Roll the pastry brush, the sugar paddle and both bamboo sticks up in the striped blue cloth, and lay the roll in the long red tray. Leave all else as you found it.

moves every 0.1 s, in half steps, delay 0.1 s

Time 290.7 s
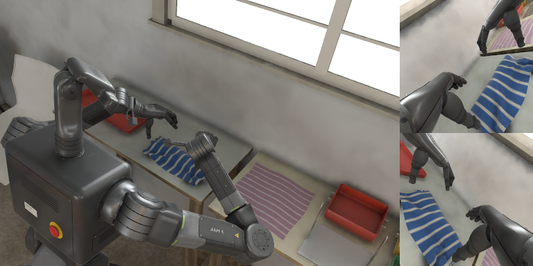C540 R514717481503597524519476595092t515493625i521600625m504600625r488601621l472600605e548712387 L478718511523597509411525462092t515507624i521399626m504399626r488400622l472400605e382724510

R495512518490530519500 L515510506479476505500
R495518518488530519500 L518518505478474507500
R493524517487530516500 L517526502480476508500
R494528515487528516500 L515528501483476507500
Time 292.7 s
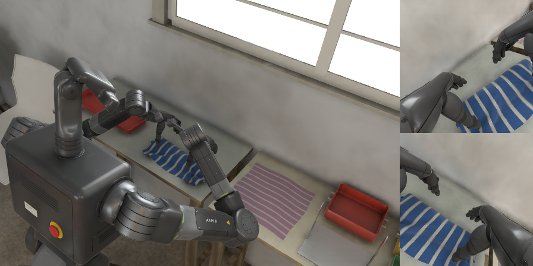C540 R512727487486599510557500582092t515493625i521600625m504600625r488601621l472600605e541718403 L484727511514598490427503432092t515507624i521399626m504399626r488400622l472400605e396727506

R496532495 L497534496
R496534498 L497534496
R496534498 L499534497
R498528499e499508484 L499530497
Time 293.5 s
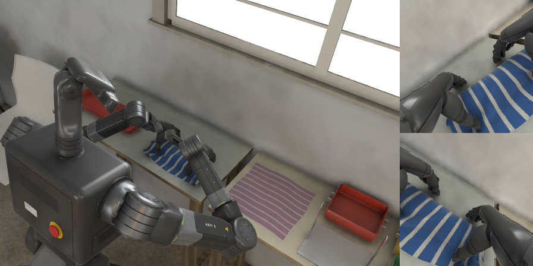C540 R511738486486599510557500582092t515493625i521600625m504600625r488601621l472600605e540722398 L484739511514598489427503432092t515507624i521399626m504399626r488400622l472400605e391732503

hold
L499498497
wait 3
R496496498
hold
hold
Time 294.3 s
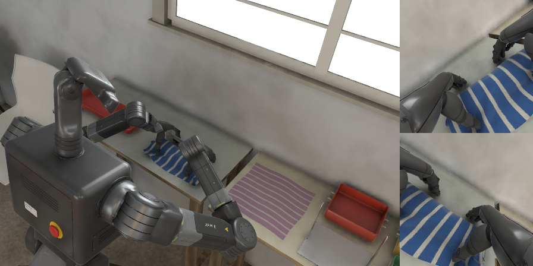C540 R511738486486599510557500582092t515493625i521600625m504600625r488601621l472600605e540722398 L484739511514598490427503432092t515507624i521399626m504399626r488400622l472400605e391732502

hold
Rt500501500i500497500m500497500r500496500l500498501 Lt500498500m500502500r500502500l500502501
Rt500504500i500495500m500495500r500494500l500496502 Lt500495500i500502500m500504500r500504500l500504502
Ri500495500m500495500r500494500
Rt500503500i500495500m500495500r500494500l500496502 Lt500496500i500503500m500504500r500504500l500504502
Rt500503500i500495500m500495500r500494500l500496502 Lt500496500i500503500m500504500r500504500l500504502
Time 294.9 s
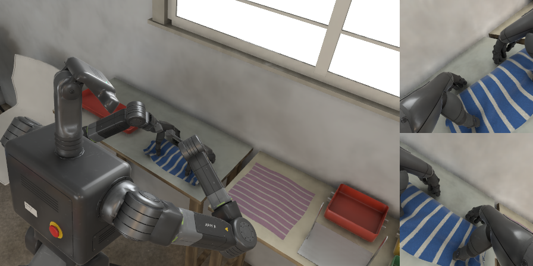C540 R511738486486599510557500582084t515497625i521595625m504596625r488595621l472597606e540722398 L484739511514598489427503432085t515502625i521401626m504403626r488403622l472403606e391732502

Rt500503500i500495500m500495500r500494500l500496502 Lt500496500m500504500r500504500l500504502
Rt500503500i500495500m500495500r500494500l500496502 Lt500496500i500502500m500505500r500504500l500504502
Rt500503500i500495500m500495500r500494500l501495501 Lt500496500i500502500m500505500r500504500l500504501
Rt500503500i500495500m500495500r500494500l500495501 Lt500496500m500505500r500504500l500505501
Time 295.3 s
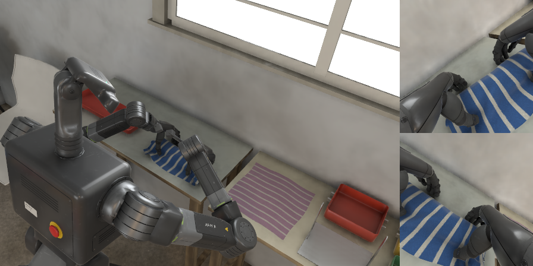C540 R511738486486599510557500582074t515500625i521589625m504590625r488588621l472592608e540722398 L484739511514598490427503432077t515498625i521405626m504408626r488408622l472409608e391732502

Ri500495500m500495500r500495500l500494500 Lt500496500i500502500m500505500r500504500l500505500
Rt500503500i500495500m500495500r500495500l500495500 Lt500496500i500502499m500505500r500504500l500505500
Ri500495500m500495500r500495500l500495500 Lt500496500m500505500r500504500l500504500
Rt500503500i500495500m500495500r500495500l500495500 Lt500496500i500503500m500505500r500505500l500505500
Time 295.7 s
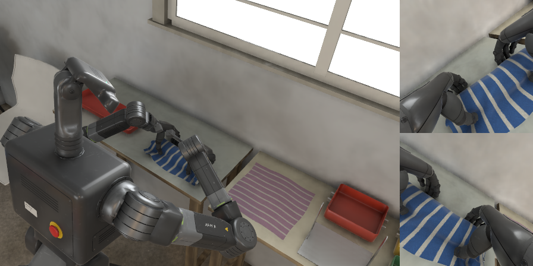C540 R511738486486599510557500582064t515504625i521583625m504584625r488581621l472584609e540722398 L484739511514598490427503432067t515493625i521408626m504414626r488413622l472416609e391732502

Ri500495500m500495500r500495500l500495500 Lt500496500i500505500m500505500r500505500l500505500
Rt500503500i500495500m500495500r500496500l500495500 Lt500496500m500505500r500505500l500505500
Rt500503500i500495500m500495500r500496500l500495500 Lt500496500i501504500m500505500r500505500l500505500
Rt500503500i500495500m499495500r500496500l500495500 Lt500496500i501505500m500506500r500505500l500505500
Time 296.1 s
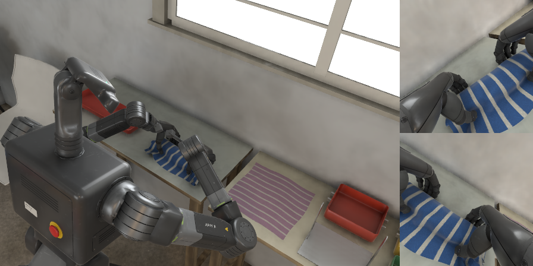C540 R511738486486599510557500582055t515507625i521577625m505577625r488575621l472578609e540722398 L484739511514598490427503432057t515488625i520413625m504420626r488419622l472422609e391732502

Rt500504500i500495500m499495500r500496500l500495500 Lt500496500i500505500m500506500r500505500l500505500
Rt500504500i500495500m500495500r500496500l500495500 Lt500496500i500505500m500506500r500505500l500505500
Rt500505500i500495500m500495500r500496500l500495500 Lt500496500i500505500m500506500r500505500l500505500
Rt500506500i500494500m500495500r500496500l500495500 Lt500496500i500505500m500506500r500506500l500505500
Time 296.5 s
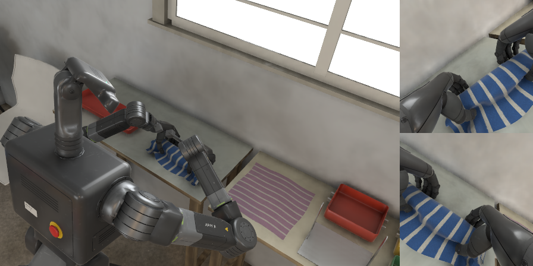C540 R511738486486599510557500582046t515510625i521571626m504571625r488570621l472571609e540722398 L484739511514598490427503432047t515484625i521418625m504427626r488425622l472428609e391732502

Rt500506500i500494500m500495500r500496500l500495500 Lt500495500i500505500m500506500r500506500l500505500
Rt500507500i500493500m500494500r500496500l500495500 Lt500494500i500505500m500507499r500506500l500505500
Rt500508499i500492499m500494499r500496500l500495500 Lt500494500i500505500m500507499r500506500l500505500
Rt500504499i500491499m500493499r500496500l500495500 Lt500494500i500505500m500507499r500506500l500505500
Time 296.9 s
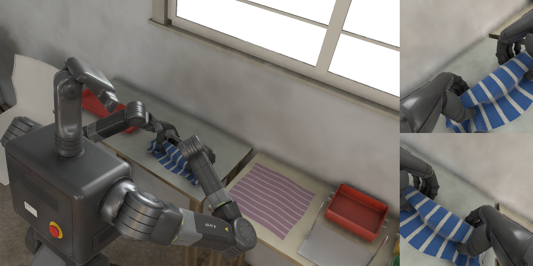C540 R511738486486599510557500582039t515513625i521567626m504566626r488565621l472565609e540722398 L484739511514598490427503432038t515481625i521425625m504432626r488433622l472434609e391732502

Ri500496499m500494499r500496500l500495500 Lt500493499i500505500m500506499r500506500l500505500
Rm500494499r500496500l500495500 Lt500492499i500505500m500507499r500506500l501506500
Rm500493499r500496500l501495500 Lt500497499i500505500r500506499l501506500
Rt499508500i500496499m500498499r500495500l501499500 Li500505500m500502499r500507499l500506500
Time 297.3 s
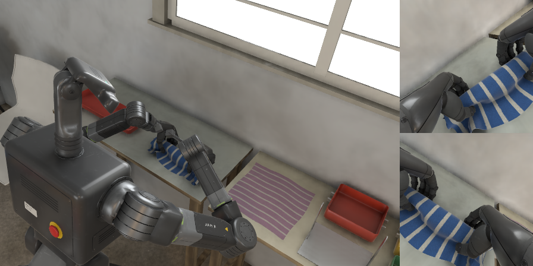C540 R511738486486599510557500582036t516512624i521564626m504562626r488560621l472558609e540722398 L484739511514598490427503432030t515478625i521431625m504437626r488439623l472441609e391732502

Rt500513499i499493498m501497498 Li500505500r500501499l500505500
Rt500518498i499491498m501496498r500498499l500501500 Li500506500l500506500
Rt500519498r500497499 Li500506500r500500499
Ri500492498m500495499r500498499l500499500 Li500506500
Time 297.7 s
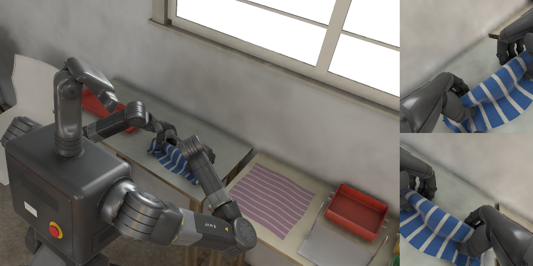C540 R511738486486599510557500582032t516514625i521561625m504561625r488558622l473557609e540722398 L484739511514598489427503432028t515481625i521437626m504439625r488441622l472447610e391732502

Rt501518497i500491497m500494498l500498500 Li500507499l501502499
Rt500518497i500491498m500494499 Lt500492499i500504499m500501500l500494499
Rl500498500 Lt500487498i499506497m500503499r500501500
Rt500515498 Lt500485498i499507497l500495500
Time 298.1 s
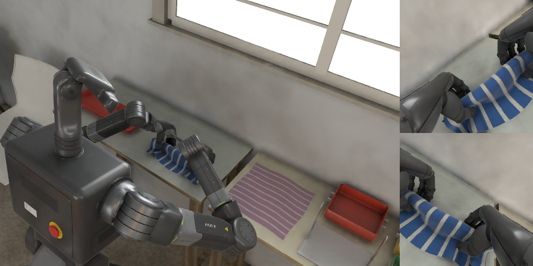C540 R511737486486599510557499582028t516517625i521560625m504560625r487558622l473555609e540722398 L484739511514598490427503432027t515481625i522439626m504439625r488441622l473449609e391732502

Rt500512498i499493498r500499500l500498500 Ll500499500
L500500500
Lt501488498i500507498
Lt501487497i500508498
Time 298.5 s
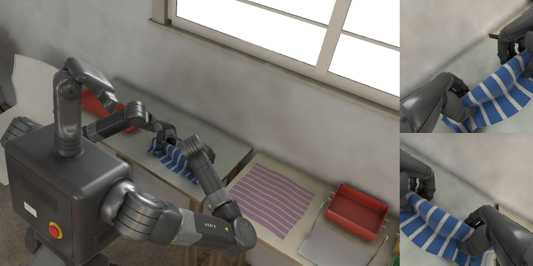C540 R511737487486599511557499582028t516517625i521559626m504559626r487557622l472553609e540722398 L484739511514598489427503432025t515479625i521439626m503440625r487441622l473444609e391732502

R497506496 Lt501486497m501503499r500502499
Lt501485497i499509497
R497502496 L498496499t501484497i499510497
R497498496 L498490499t501483497m500504499
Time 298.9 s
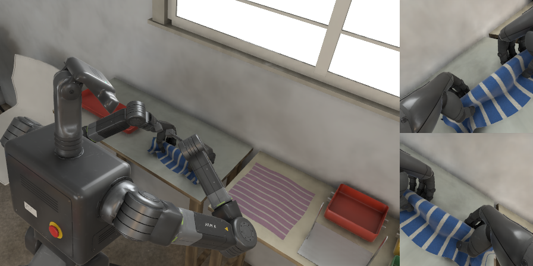C540 R511737487487599511557499582028t516517624i521559626m504560626r487557622l472553609e540722398 L484739511514598489427503432025t515478625i521439626m504440625r487441622l473444609e391732502

R497488496499500502500 L498482499i500510497
R497478496 L500474500501498498500i500511497
R500466500t500511499r500499500 L497466501t500490498i500507498r500501500
R502458505i500493499m500498500l500499500 L496456503t500492498
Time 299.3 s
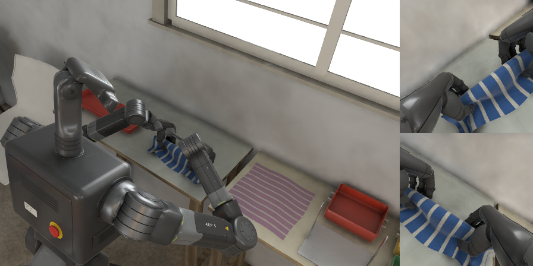C540 R511736486486598510557500582022t516520624i521558626m504556625r488557622l472553609e540721399 L484736511514598489427503432016t516473624i521443625m504440625r487442621l473444609e392732503

R502454510505498496500t500512498i500493498m500497499 L493452505504498497500t500490498i499506498m500504499
R499456515511496492500t500514498i500490498m500495499r500499499l500498500 L491452509507496495500t500489498i499507498e502480517
R495458518515494490500t500516497i500489497m500494498 L489454512511494492500t500488497i499508498m500505499r500501500
R492460523515494490500t500517497 L487454516512494490500t500486496
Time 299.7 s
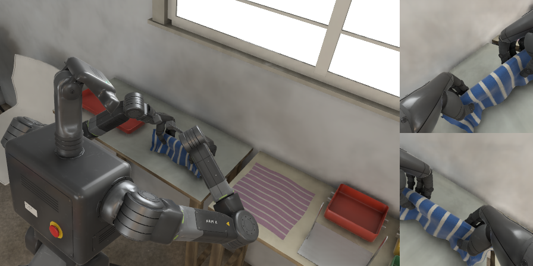C540 R511728488488598513556496582022t516520625i521558626m504556626r488555621l472552609e541718403 L483728512516598492428506430016t516473624i521443625m504441626r487443621l473444609e394728506

R489466526512494490500t500518496i499488496m500494498l500498500 L484462521512494490500i500509497m500506498
R486472531509494491500t500518496m501494498 L479466527511494492500t501486496r500501500
R483478532509494491500t500514497i499490497r500501501 L477476531508496493500
R481482535508496493500t499512498 L476482533506496494500i499509497r500501500
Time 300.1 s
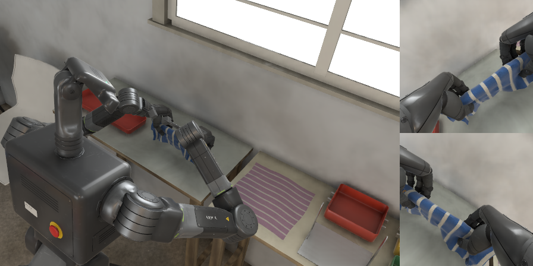C540 R510721494493598521553486584016t516524624i522556626m504554626r488555621l472550609e540716407 L481721516522598501432516428015t515472624i522444626m503442626r487443621l473444609e392726508

R481490531507498495500t499513498i499490497m500494498 L478490529505496496500t500487497r500502499
R484492526506498497500t499515497i498489496m500494498r500499500 L480494525505498496500t500489497
R488494519504498497500t499516496i498488496m500493497 L485496519504498497500t499491498i499506498m501502499r500501500
R493496512504498497500t499517496i499488496m500493497r500498499 L492496511t499489498i499507498
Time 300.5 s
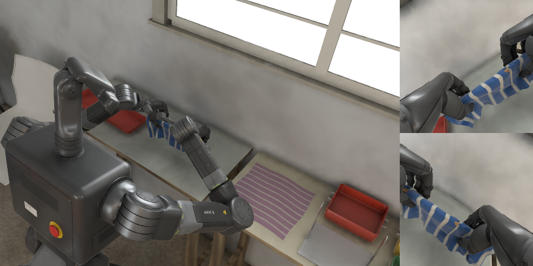C540 R506719500496597525550480584014t517525625i522555627m504553626r488556622l472549609e538716413 L477718522526597505434521427012t517471624i521444626m504444625r487445621l473444609e386726509

L497496505t500488497i499508497m500502499
R500500500t500513497m500495498r500499500 L499496502501500498500t500486496i499510497m500503499r501501500
Rt499514497m500495498
Ri498489496
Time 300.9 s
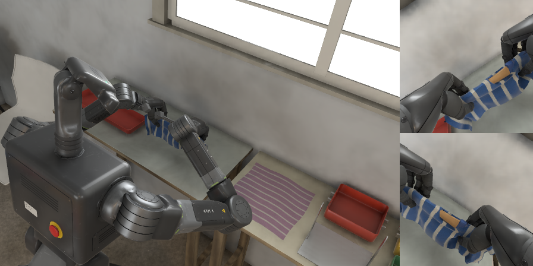C540 R506719502497596526549478584009t517528624i522553626m504551625r487554621l472549609e537716414 L476718524526596506435522427011t516470624i521444626m504445625r487445621l473444609e385725509

Rt499515496m501495498r500499500 Lr500502499
Rt500515496i499488496m501494498 Lt501485496
Lm500505498
Rr500499500
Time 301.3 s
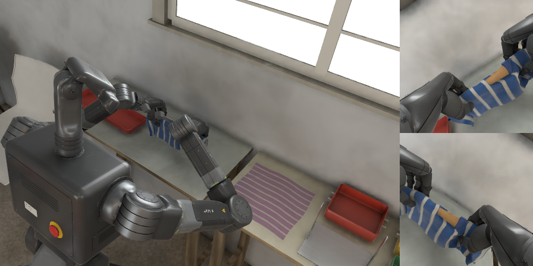C540 R506718502497596526549478584007t517529624i521552626m504550626r487553621l472549609e537716414 L476718525527596506435523427011t516470624i521445626m504444625r488445622l473444609e384726509

Ri498489496m501495498 Li500510496
Rt499516496i498489496 L499496497
Rm500495498r500499500
Ri498489496
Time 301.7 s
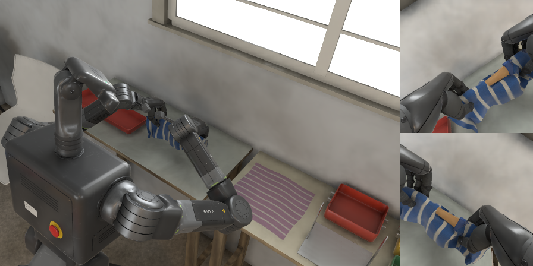C540 R506718502497596526549478584007t517528625i522551626m505549626r487552621l472549609e537716414 L476718525526596506435523427011t516470624i521445626m504445625r488445621l473444609e384726509

Ri498489496
Rt500517496r500499500
Rt499515496
Rt499511498i499492497m501497498 Lr500501500
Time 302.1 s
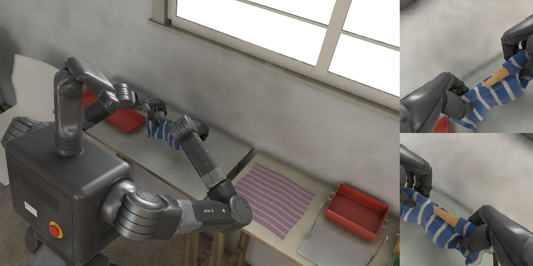C540 R506719502497596526549478584007t517528625i522551626m503548626r487551621l472549609e537716414 L476718524526596506435522427010t517470624i521445626m504445625r488445621l473444609e384726509

Rt499513497i498491497m501496498
Rt499515497
Rt499516496i498490496r500499500
Rt499515496i499491496
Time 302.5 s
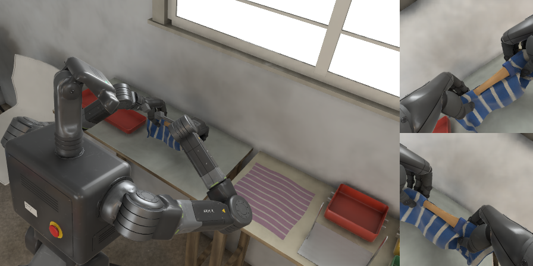C540 R506719502497596526549478584007t517527625i521551626m504548626r487551621l472549609e537716414 L476718524527596506435522427010t518470624i522445626m504445625r488445622l473444609e385726509

Rt499510498i500493498m500497499
hold
hold
Ri499492497
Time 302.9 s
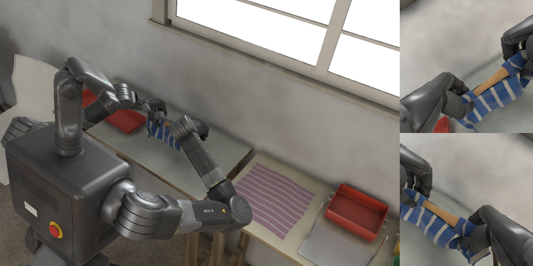C540 R506719502497596526549478584007t517528625i521551626m504548626r487550621l472549609e537716414 L476718524527596506435522427010t518470624i522445626m504445625r488445622l473444609e385726509

hold
hold
Rt499512497i499492497
R499500497t499511497 L499498497r500502499
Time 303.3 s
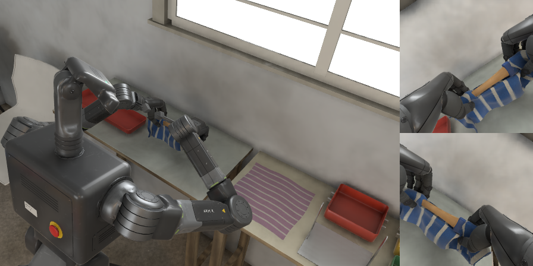C540 R506719502497596526549478584007t517527625i521551626m504548626r487550621l472549609e537716414 L476718524527596506435522427010t518470624i522445626m504445625r488445622l473444609e385726509

R500502496497500501500 L501502494499500502500
R501508489494500503500t499510498 L502508488495500504500
R504514484490500506500e507496490 L505514482492500507500
R506520480489500508500 L507518479489500508500
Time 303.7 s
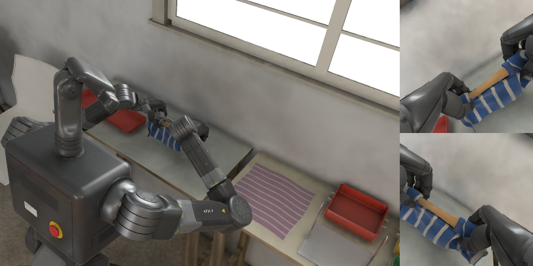C540 R506719502497597525549480585007t517527625i521551626m504548626r487550621l472549609e537716414 L476719524525597505435521427010t518470624i522445626m504445625r487446621l473444609e385726509

R509524480488500510500 L509522478488500510500
R506528480485498510500 L509524478487502511500
R507526483485498510500 L508524481485502510500
R505524487485500510500 L506524485485500510500
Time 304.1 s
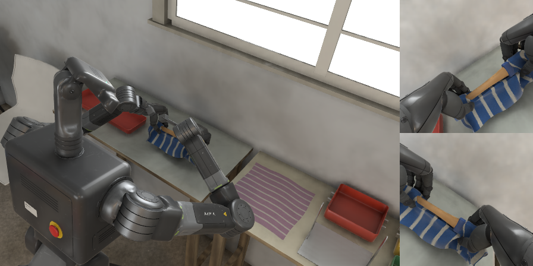C540 R507725498491598517550490586007t516527625i521551626m504548626r487550621l472549609e539717410 L477724519519598497434511426010t517470624i522445626m504445625r487446621l473444609e389727508

R505522491485500510500 L507524488485500510500
R505522496485500510500 L506522492485500510500
R507520499485500510500 L508520498485500510500
R507520504485500510500 L508520502485500510500i499510497
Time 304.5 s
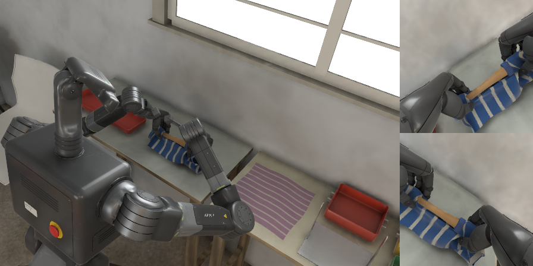C540 R508730496484598507550502587007t516527625i521550626m504547626r487550621l472549609e539717410 L478729517512598487433498426010t517470624i522445626m504445625r487446621l473444609e392727507

R507516508485500510500 L507518508487500511500
R506512510485500510500 L508514511487500511500
R508510511488500510500 L507512513487500511500
R509508509489500508500 L506514510488500510500t500485496
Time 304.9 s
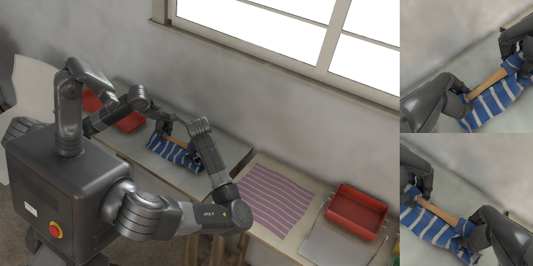C540 R509733497477597497550515586007t516527625i521550626m504547626r487550621l472549609e538717412 L480733518505597477434486426010t517470624i522445626m504446625r487446621l473444609e396726507

R506506506492500507500 L505512507490500506500
R503502504t500512497m501496498 L503506504
Rt499511497 L499500502499500502500
R501498498500500500500
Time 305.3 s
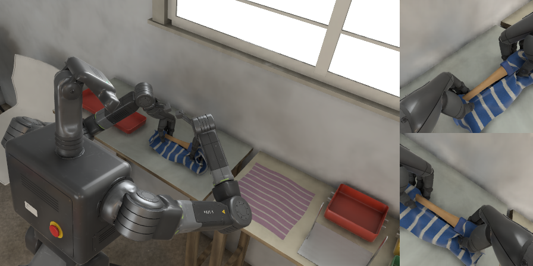C540 R511735498472596491549522584007t516527625i521551626m504548626r487550621l472549609e537716414 L481735520500595470434477428010t516470625i522445626m504446625r487446621l473444609e398725507

Rm500497498 Li499511496
R501498498
Rt499513498m500496498
Rt500514497i499492497 Lm500504499
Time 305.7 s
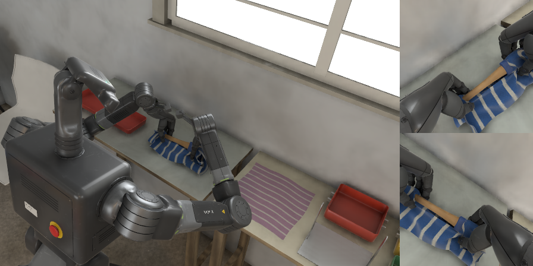C540 R511735498472596491549523584008t516527625i521550626m504549626r488550621l472549609e537716414 L481735520500596470435477428009t516470625i522446626m504446625r487447621l473444609e398725507

Rt500514497i499491497
Rt500515496i499490496m501494497
Rt500516496i499489496m501494497r500499500
Rt500519495m501494497 Lt500484496
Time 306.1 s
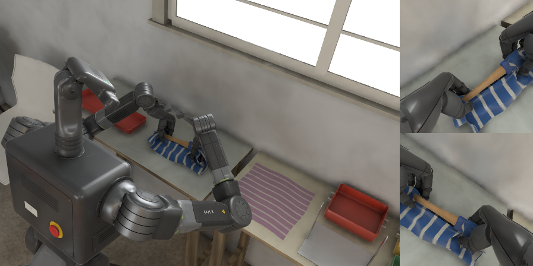C540 R511735498472596491549523584007t516527625i522550625m504549626r488550621l472549609e537716414 L481735520500596470435477428008t516470625i522447626m503447625r488447621l473444609e398725508

Ri498490496
Rr500499500
Lm501504498
Rt500510497i499499499m500504499r499507501l498507502 Lt500492498i499502499m500497500r500493501l499493502
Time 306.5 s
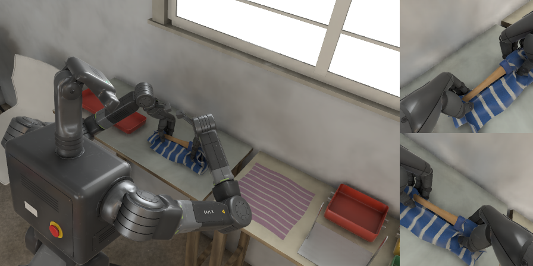C540 R511735498472596491549523584006t516528625i522550626m504548626r487549621l472549609e537716414 L481735520500596470435477428008t516469625i522446626m503446625r488447621l473444609e398725508

R500496500t499494499i501521503m499519501r499519502l498519503 L500496500t499509500i501483501m500480501r499479502l497482503
R501494503t499480500i500535501m500535500r498536501l499533501 L502494501t499522500i501475500m500470500r500475501l499472501
R504494505t499477500i499530499m500529500r500527500l502528499 L505492503t499525500i500474499r500475500l501476498
R505492507i499517497m501515499r502515499l502518497 L506492506t500516499i498481498m501485499
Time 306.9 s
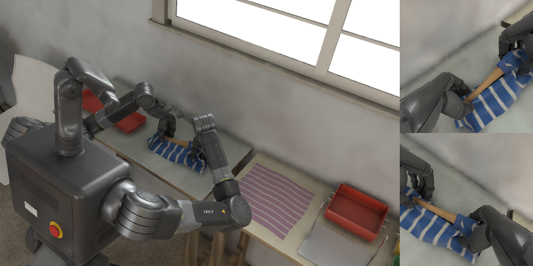C540 R511735498472596491549523584031t515523625i522569628m503567627r486568623l469569613e537716414 L481735520500596470435477428032t515477625i523432627m503428626r487428623l470426612e399725508

R508492511m500508498r502507499l502508498 L506492510r500492499l502495498
R509488514l501505498 L507490513l500495499
R511488513i500501500r500503499 L509488514i500499500m500499500
R509482514m500501500 L509484514
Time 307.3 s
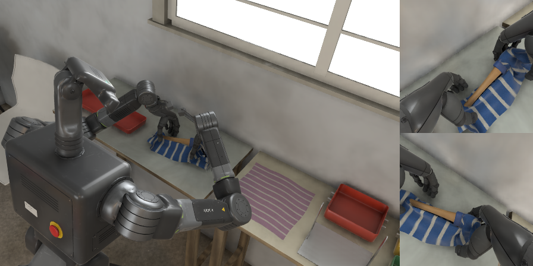C540 R513734501472595490549523584064t515507624i521586625m504586625r488586622l473587610e537715416 L483734522499595470435477428065t515493624i521413625m504413626r487413622l473414610e400723508

R509482514l499504499 L510482512
R504484509 L507484508
Rl499503499
hold
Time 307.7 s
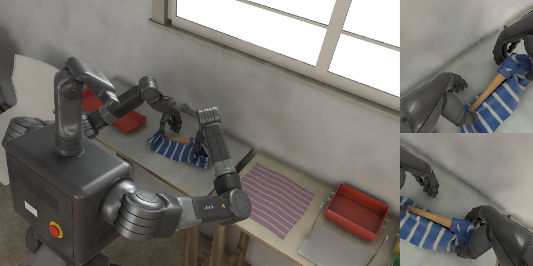C540 R514731503472596491549523584065t515507624i521587625m504587625r488587621l472589609e537713418 L485731525500596470435477428065t515493624i521413625m504413626r487413621l472410609e403721509

hold
hold
hold
R502490501501500498500 L500492500501500498500
R503480499505500496500 L499484502504500497500
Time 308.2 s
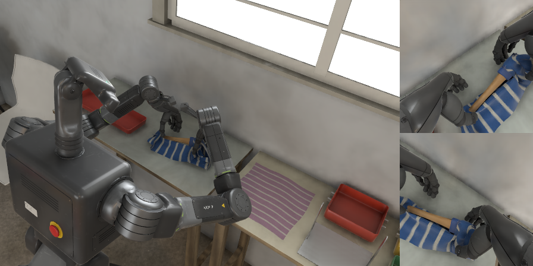C540 R514731503472596491549523584065t515507624i521587625m504587625r488587621l472589609e537713418 L485731525500596470435477428065t515493624i521413625m504413626r487413621l472410609e403721509

R504466500508500493500 L499470506508498493500
R507456499511500492500 L498460508509498491500
R511450497514500491500 L494454511512500490500
R516448491514498491500 L491452513513502489500
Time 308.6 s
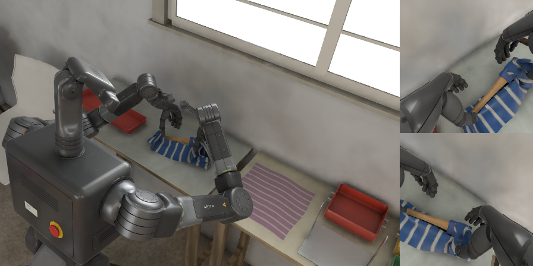C540 R516725504476597495549517585065t515507624i521587625m504587625r488587621l472589609e538711418 L485726526503597474434483426065t515493624i521413625m504413626r487413621l472410609e402719510

R523452483514496491500 L483454516515502490500
R529454479512496490500 L477454517513502489500
R530460477512496490500e523484469 L475458516512504490500
R529464479511498492500 L475464516511504492500
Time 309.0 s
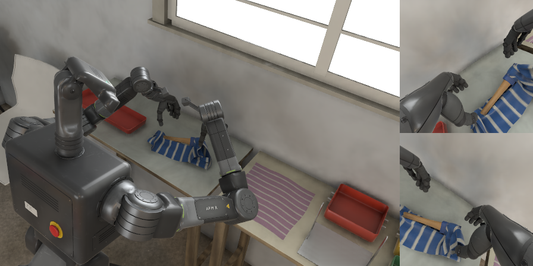C540 R520716502482598504548506587065t515507624i521587625m504587625r488587621l472589609e541708415 L482717529510598483433494426065t515493624i521413625m504413626r487413621l472410609e399717512

R521474482508498493500 L483472511510502494500
R514482487506498497500 L488480510507502495500
R506490494 L495488504
hold
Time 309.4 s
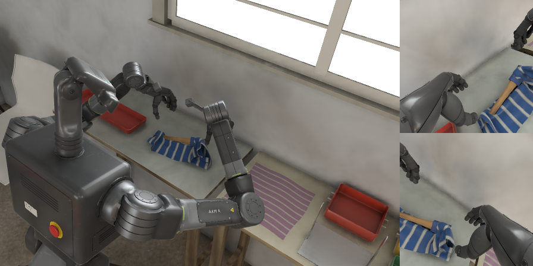C540 R525711499486599510547498588065t515507624i521587625m504587625r488587621l472589609e544706410 L479712532514598490431502427065t515493624i521413625m504413626r487413621l472410609e396716514

hold
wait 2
Lt500502501i500497501m500499500r500501500
Lt500508501i501491501m500494500r500516496l501508502
Lt500514500i502487500m501487500r502539479l504533497
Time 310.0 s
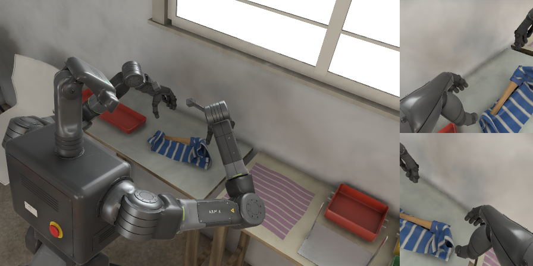C540 R525711499486598510547498588065t515507624i521587625m504587625r488587621l472589609e545706410 L479711533515598490431503428068t515495625i521411626m504412626r487414621l472411609e395716514

Lt500515498i502488499m502484500r502541459l507550475
Lt500511498i502491498m502487499r502528455l505539454
Lr501509471l501515458
Lm500497500l500499476
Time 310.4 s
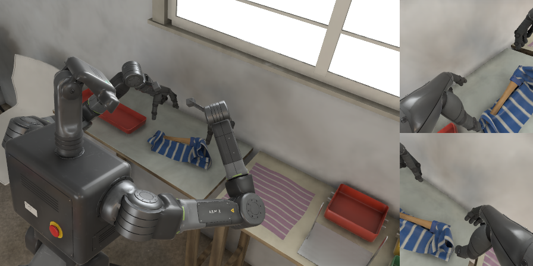C540 R525711499486598510547498588065t515507624i521587625m504587625r488587621l472589609e545706410 L479711533515598490431503428096t515511623i523397625m506395625r490460576l479463574e395716514

R499498497 Ll500499494
Lr500500498l501500498
Rt500498500i500503500m500501500r500499500 Lr500500498l500500498
Rt500492501i501509501m501506501r500484496l501492502 Lr500500498l500500498
Rt500486500i502512500m502513501r501461479l504469497 Lr500500498l500499499
